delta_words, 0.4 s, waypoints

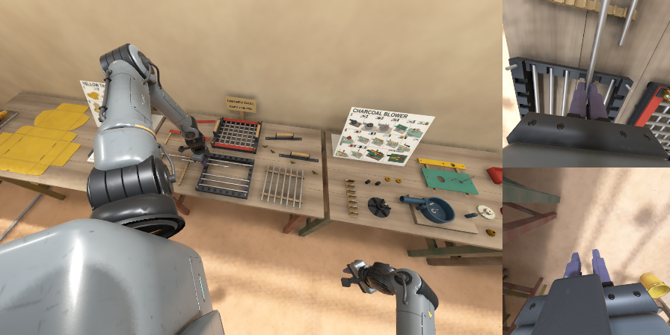R 414 835 -39, 0 100 0, 37 -1 -93, 24. L -264 813 500, 0 100 0, 17 0 99, 9. Base. Head 68 60. Camera 1709, 0 87 50, 100 0 0

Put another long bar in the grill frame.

R right 0 L right 100 down 2 near 26 tipaway 0 close 9 B500500500
